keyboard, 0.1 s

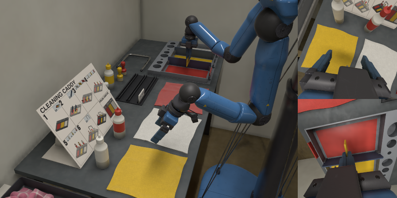R 250 766 1619, 0 100 2, -95 0 32, 4. L 34 729 854, -49 86 9, 19 0 98, 94. Base. Camera 1708, 0 56 83, 100 0 0

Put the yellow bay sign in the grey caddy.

R> d18 w10 x4
